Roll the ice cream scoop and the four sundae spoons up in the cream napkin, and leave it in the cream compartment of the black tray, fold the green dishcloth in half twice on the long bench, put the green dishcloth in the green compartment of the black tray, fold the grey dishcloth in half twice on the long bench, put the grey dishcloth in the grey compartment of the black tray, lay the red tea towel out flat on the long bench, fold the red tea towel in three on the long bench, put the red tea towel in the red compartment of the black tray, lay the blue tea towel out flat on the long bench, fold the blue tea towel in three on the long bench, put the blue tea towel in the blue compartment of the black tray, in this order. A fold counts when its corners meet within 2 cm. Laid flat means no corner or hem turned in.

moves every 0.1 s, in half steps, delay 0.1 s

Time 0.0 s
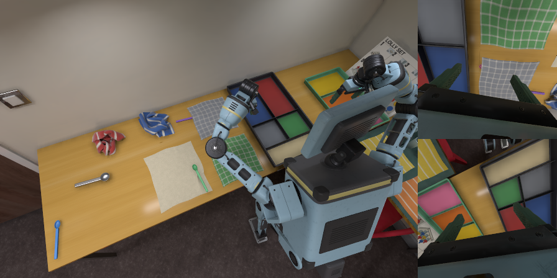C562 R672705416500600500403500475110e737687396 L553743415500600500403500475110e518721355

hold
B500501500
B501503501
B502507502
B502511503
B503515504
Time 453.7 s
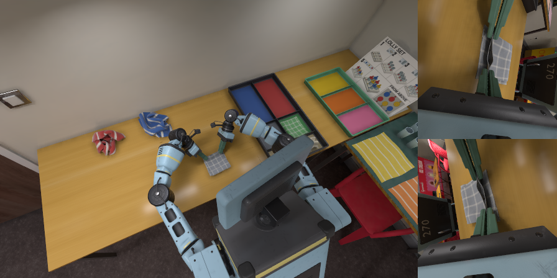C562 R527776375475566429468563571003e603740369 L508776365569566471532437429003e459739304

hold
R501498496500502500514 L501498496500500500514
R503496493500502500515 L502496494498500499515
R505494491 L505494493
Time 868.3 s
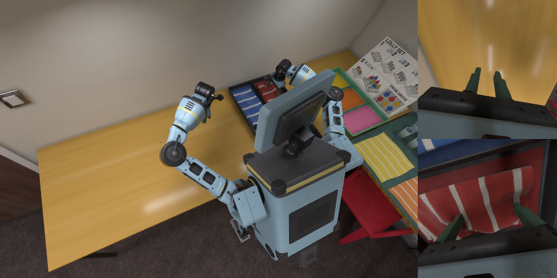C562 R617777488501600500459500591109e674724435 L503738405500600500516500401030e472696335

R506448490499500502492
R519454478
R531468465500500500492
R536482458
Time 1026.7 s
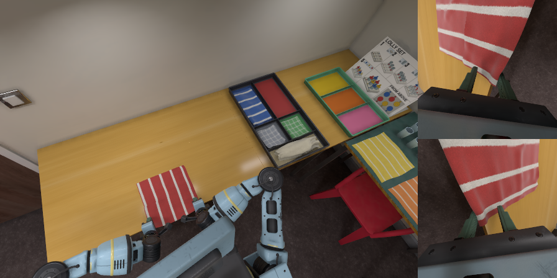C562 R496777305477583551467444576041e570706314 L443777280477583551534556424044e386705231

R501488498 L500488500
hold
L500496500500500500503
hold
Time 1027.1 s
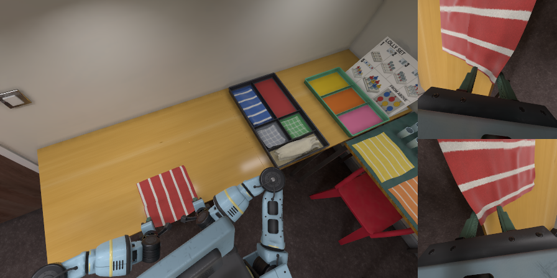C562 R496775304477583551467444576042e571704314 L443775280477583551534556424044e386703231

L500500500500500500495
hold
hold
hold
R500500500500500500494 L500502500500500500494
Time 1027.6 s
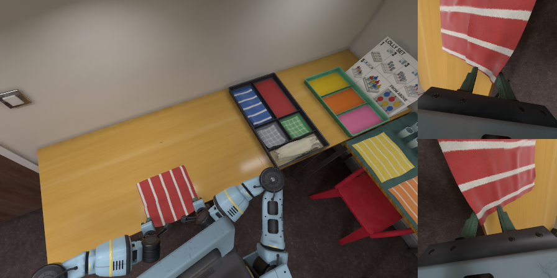C562 R496775304477583551467444576042e571704314 L443775280477583551534555424042e386703230

R502500501 L502504501
R503502499500500500494 L503506499500500500494
R503504499 L501506498
R503504497501500498494 L501504496502500501494
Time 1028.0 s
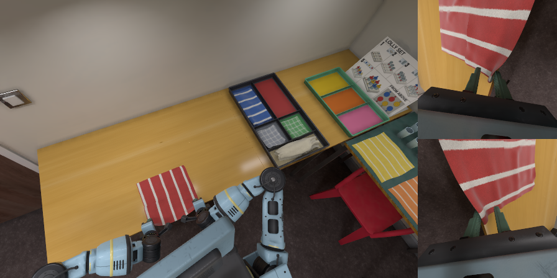C562 R496776304477583551467444576029e571704314 L443776280477583551534555424030e386704231

L501504496
R501502496500500500494 L502506494500500500494
R502504494 L501506496
R504504495500500500494 L501504496500500500494
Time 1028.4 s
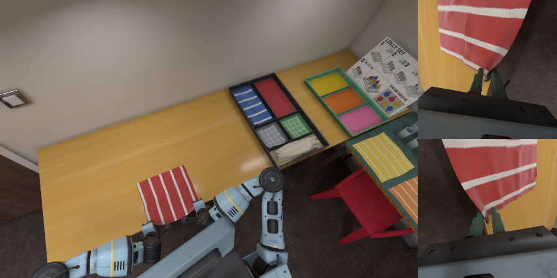C562 R497776304478583551466444576018e570704314 L443777279477583551534556424018e386704232

R503504497 L501502496
R503504497500500500496 L502502494500500500496
R502504494 L502502494
R502504494500500500497 L502504494500500500497
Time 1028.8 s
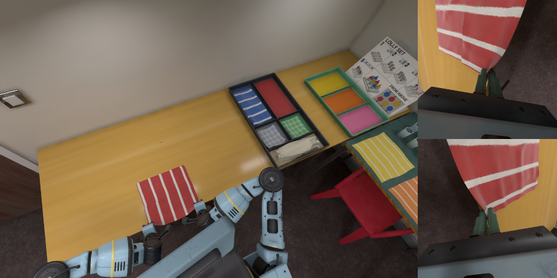C562 R497777303478583551466444576005e570705314 L444777278477583551534556424006e386705232

R502504494 L501504496
hold
hold
R500500500500500500497 L501500498500500500497
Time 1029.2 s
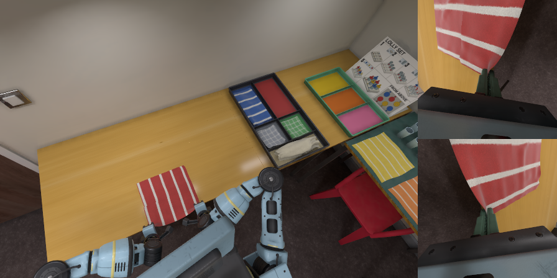C562 R498778302478583551466444576003e570706314 L444778278477583551534556424003e386705232

hold
hold
hold
R499494502496500499500 L499494502496500499500
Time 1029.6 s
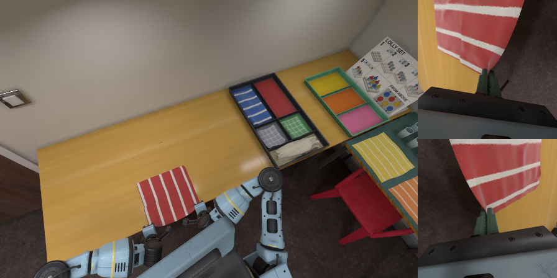C562 R498778302478583551466444576003e570706314 L444778277477583551533556424002e386705232

R499486504493500497500 L500488504493500497500
R496476505489500496500 L499478508490500494500
R495470507487500495500 L496470509486500492500
R495468509485498494500e516476491 L496468511483500493500e496474483
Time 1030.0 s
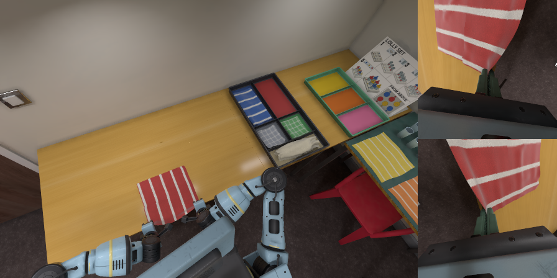C562 R497774303480587546465450579002e572704314 L444774279480586546535550421002e386703231

R496472511484498492500 L492468514483500493500e499476487
R492474514482500491500 L492470516482500491500
R491476518479500492500 L492474516480500490500
R491474518479500492500 L492476514480500490500
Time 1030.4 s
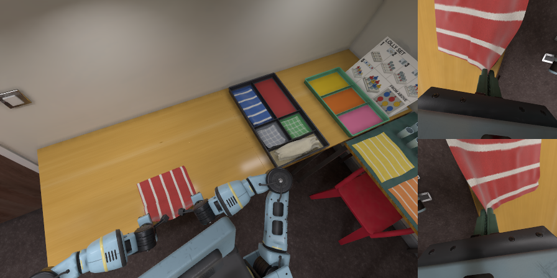C562 R496768305485593534462462584002e574699312 L442768281485593534538537415002e385699227

R492474514479500492500 L492476514479500492500
R492474514480500490500 L492474516479500492500
R493476517480500490500 L493474517481500493500
R494480515483500493500 L495480513486500492500
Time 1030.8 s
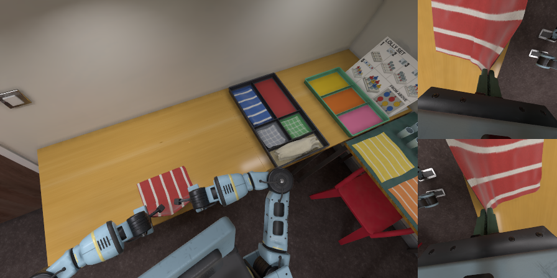C562 R494762309491598520460478589002e574698312 L441762285491598520540521411002e385698227

R496486509489500496500 L496488509489500496500
R498492506 L498494506493500497500
hold
R500498500500500500500
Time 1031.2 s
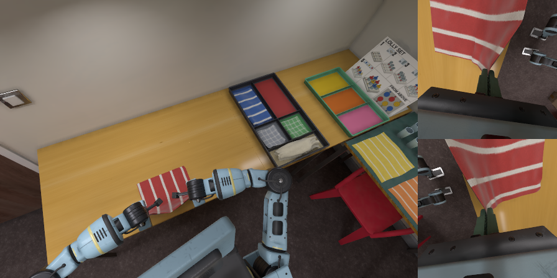C562 R493760311494599513459486590002e573698312 L440760287495599512540513409002e386698228

hold
B501500500
B510500500
B524501500
R498504506498500499500 B539501501
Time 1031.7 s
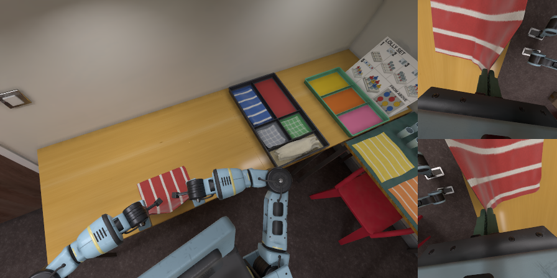C562 R493759311494599513459485590002e572698313 L440759287494599513540514409002e385698230

B549501501
B552502501
L500500500 B546502501
B534501501
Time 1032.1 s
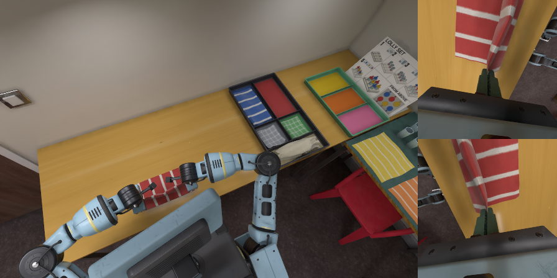C562 R484760330494599512459486590002e564698331 L431760305495599512540513410002e377699247

B518500500
hold
hold
hold
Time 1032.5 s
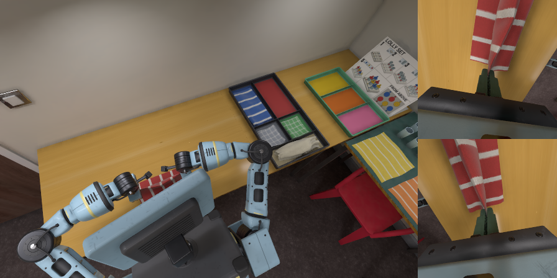C562 R479760339494599512459487590002e559698340 L426760314495599512540513410002e372699256

hold
hold
hold
hold
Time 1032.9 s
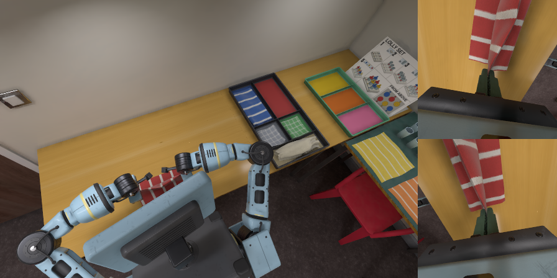C562 R480760338494599512459486590002e560698339 L427760313495599512540514410002e373698255

hold
hold
R499502504494500498500 L499502504494500498500
R497506507489500496500 L497506507489500496500
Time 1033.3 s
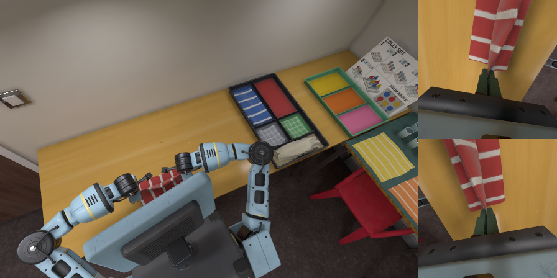C562 R480760338494599512459487590002e559698339 L427760313495599512540513409002e373698255

R496510511482500491500 L498510512484500492500
R496514516478500489500 L497514514478500489500
R496516516476500489500 L496514516476500491500
R497518514476500489500 L497516514476500491500
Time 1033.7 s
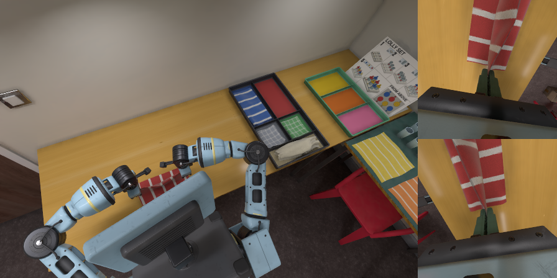C562 R479762340501600498459502591002e556701341 L426762316501600498541498409002e374701258

R495516513476500491500 L496516516476500489500
R495516513476500491500 L496516516476500489500
R495516513476500489500 L496516516476500491500
R497518514476500489500 L497518514476502491500
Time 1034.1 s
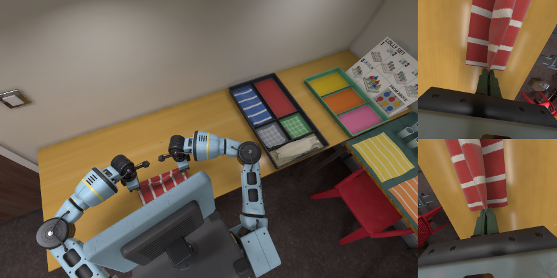C562 R478765343508598480460522589002e550707342 L425765319509598480540478411002e377707265

R497522514476500489500 L495520513476500489500
R497524514476500489500 L495522513476500489500
R496524511476500489500 L494524510476500491500
R496526509476500489500 L495526507476500491500
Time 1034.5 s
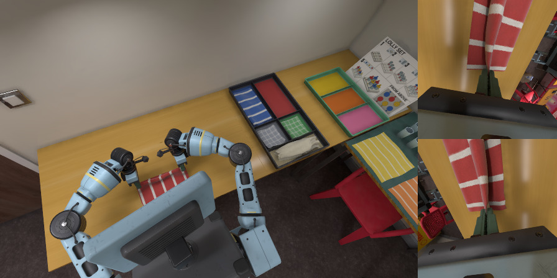C562 R477770346516591463462541583002e542713343 L424770322517591463537459416002e383713272

R496526509476500489500 L497526507476500491500
R496524509478500489500 L496526509476500491500
R498520506482500491500 L496522509481500493500
R499514504487500495500 L497514507487500495500
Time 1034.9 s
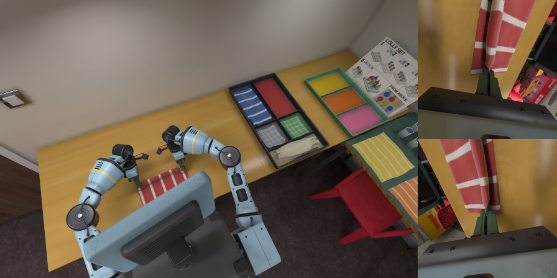C562 R476775348523582448466557575002e533720342 L423775324523582447533442425002e390721278

R501508503493500497500 L499508504
L500504500498500499500
hold
R500504500
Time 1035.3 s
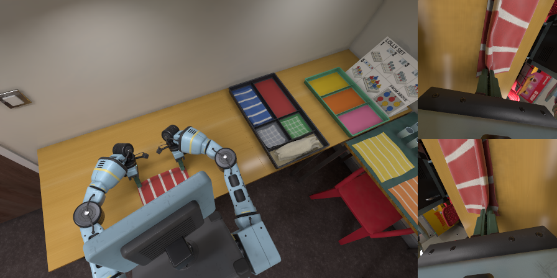C562 R476776349525579443468562572002e529723341 L423777325525579444532439428002e394724281

hold
L499500502
hold
R503502499502500501515 L501500498500500500515
R503502497502500501505 L501498496500500500505
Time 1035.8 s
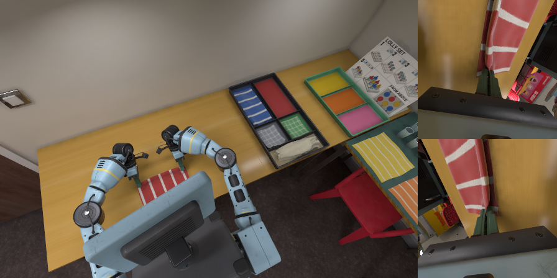C562 R476776349525579444467562572002e529723341 L423777325525579444532439428005e394724281

R504498495500500500504 L501496496
R502494494 L504496495
R502494494500500500506 L504498495500500500513
R502496494 L502496494
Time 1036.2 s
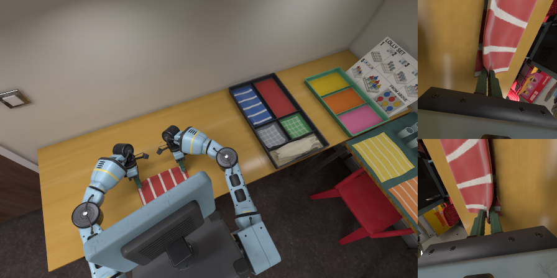C562 R477776348525579444467562572018e530723342 L423776324525579444532439428007e393723280

R500492500 L500492500
R495482507 L496484509
R492470516504500501504 L492470516502500501504e516478508
R487458523507500503500 L487456523507500503500e515458506
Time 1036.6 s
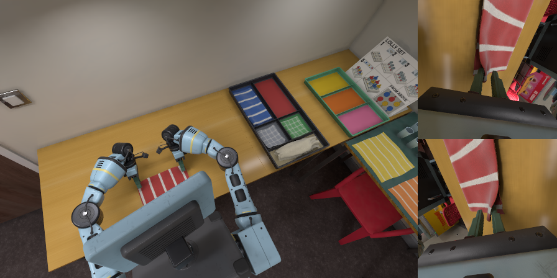C562 R476773348525579444467561572022e530722342 L423773325525579444532439428022e393722280

R488448525515500506506e494452493 L485446522515500506505e503448497
R493444523522500509500 L485444518520500510500
R497440518527500513504 L484440509525500512505
R505452508527500513500 L484450498527500513500
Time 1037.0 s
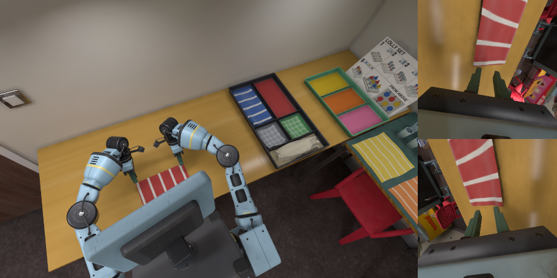C562 R474762353520587455464549579032e529713340 L420762329520587454535450421032e394712280

R512454502529500513503 L485454490530500512503
R519458496529500513500 L489458483532500512500e455446446
R523460492529500513503 L490462477531500514503
R523460490529500513500 L489462474529500513500
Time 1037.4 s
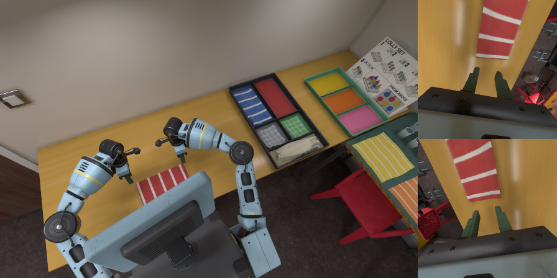C562 R477752354511596475460527588038e542703340 L417752326511596475539473412038e385701269

R521466489526500510500 L490466477526500510500
R514474491521500508500e541470488 L493472484521500508500
R507484494512500507500 L497484490511500504500
R503494499 L499494497504500501500
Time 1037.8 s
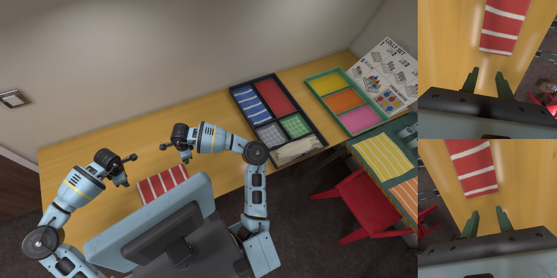C562 R481745351503600493459508591038e554695338 L415745322503600493541492409038e377694258

R501500503500500500505 L500500500500500500505
R499502502 L500500500500500500500
L498500499500500500497
R501500498500500500497
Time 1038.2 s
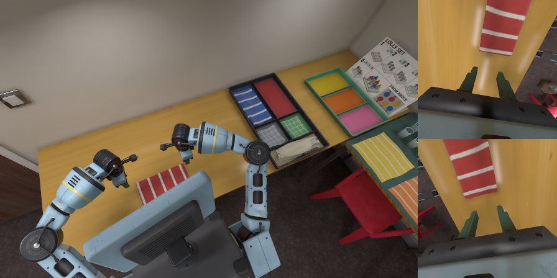C562 R481745351502600494459507591043e555694338 L415745322503600494540493409043e377693257

R500500500 L500500500
hold
hold
hold
B495500500
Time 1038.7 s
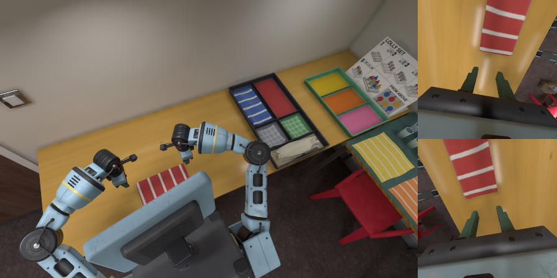C562 R481745351502600494459507591040e555694338 L415745322503600494540493409040e377693257

B483501499
B468503498
B455505498
B449505498
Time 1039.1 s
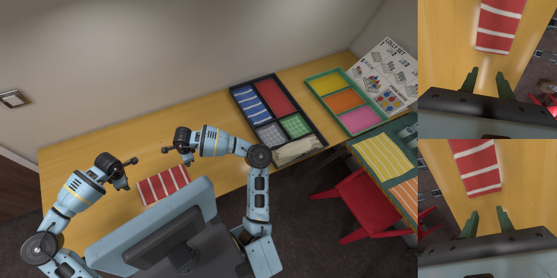C562 R484746346503600493459507591040e558694332 L417746316503600493540492409040e379693251

B451504498
B460503498
B474502499
hold
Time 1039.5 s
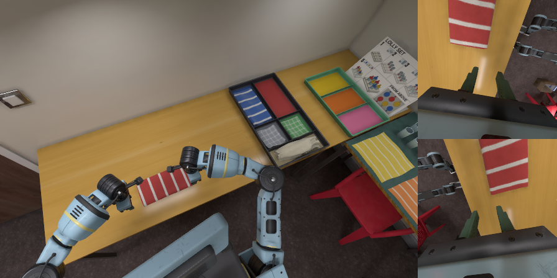C562 R492745325502600494460506591040e565694312 L425745296503600494540493408040e386693232

hold
hold
hold
hold
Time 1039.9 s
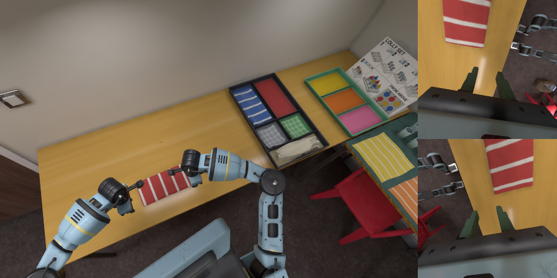C562 R492745324502600494460507591040e566694309 L425745295503600494540493408040e387693230

hold
hold
R495504502500492500503 L496500500
R487506501500484500509 L492498499
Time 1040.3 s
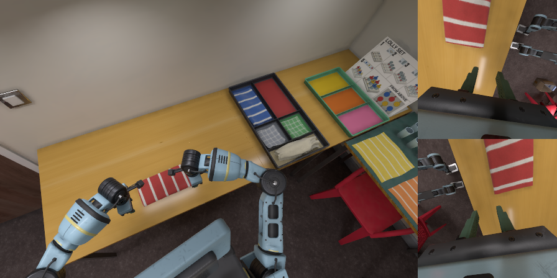C562 R492745323502600494460507591040e566694309 L426745294503600494540493408040e387693230

R478512502502476501500 L488498498502500501500
R471516504501470503506 L486498499
R468518505501466503500 L484498498502500501500
R467518507501464503507 L484498498504500501500
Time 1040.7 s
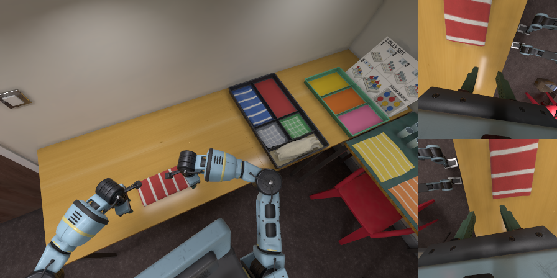C562 R488747324503600495445506583055e562696310 L423745294503600494540494408040e386693229

R466518506501466503500 L484498498
R467518507501466503506 L484498498502500501500
R467518507504466501500 L484500498
R467518507504466501506 L486500499501500503500
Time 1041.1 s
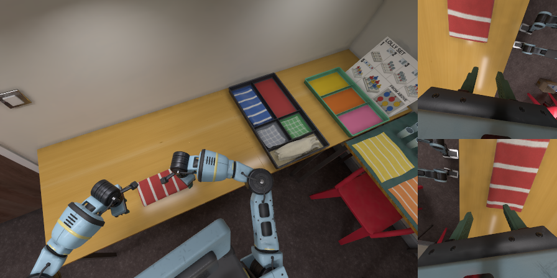C562 R481751325502600496425504566068e555700311 L420744293502600496540496408040e384694227

R466516504501466503500 L486498499
R466516504501466503506e468508498 L484496498504500501500
R468518505501466503500e469506497 L483498500
R468516505501466503507 L484498498502498501500
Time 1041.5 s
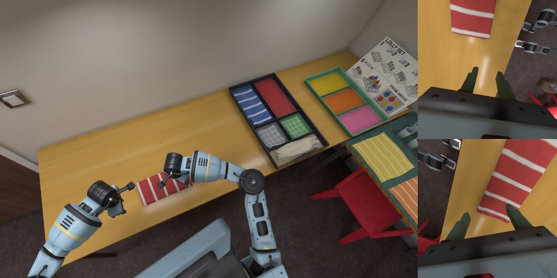C562 R473755326501600498410502544080e548702311 L416744293501600498540498408040e383694225

R472518506502466501500 L484498498
R474518505504466501504 L483496500502500501500
R473522504501466503500 L483498500502500501500
R470522506501466503503 L483498500502500501500
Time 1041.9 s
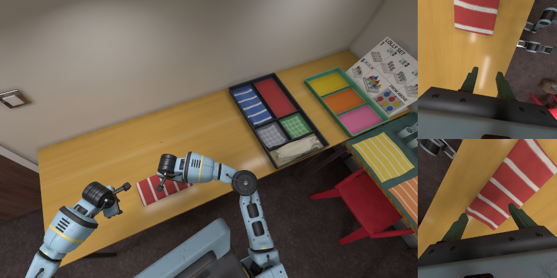C562 R467759327501600500402501519091e542705311 L413743293500600499540499409040e381694223

R471524504502466501500 L483498500
R473528502500464500500 L481500499
R473530502500466500500 L482502497e497496492
R473532502500466500505 L484502498
